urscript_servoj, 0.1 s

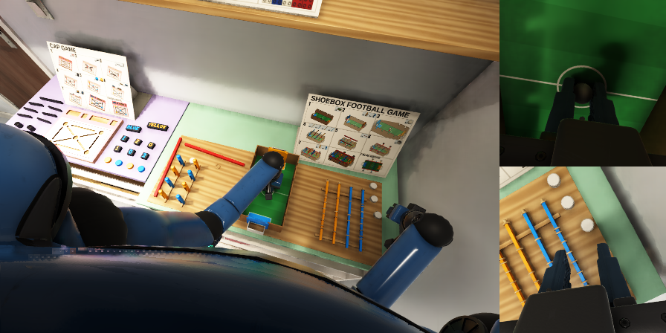R joints 29 -11 123 5 -83 -10, 428 -384 195, 47 -15 -87, -31 -95 0, 32. L joints -23 13 72 0 -84 22, 475 48 28, 0 0 -100, -2 -100 0, 20. Torso joints 802. Base. Camera 93 18 909, 46 13 -88, 28 -96 0
servoj([0.5038, -0.1873, 2.1477, 0.0953, -1.4475, -0.1760]) # right
rq_move(167) # right
servoj([-0.4017, 0.2223, 1.2486, 0.0016, -1.4688, 0.3820]) # left
rq_move(200) # left
set_torso([0.802])
set_base([0.000, 0.000, 0.0000])

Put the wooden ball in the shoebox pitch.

servoj([0.5087, -0.1917, 2.1480, 0.1033, -1.4377, -0.1791]) # right
rq_move(156) # right
servoj([-0.4033, 0.2201, 1.2510, 0.0015, -1.4690, 0.3837]) # left
rq_move(146) # left
set_base([0.000, 0.000, 0.0002])
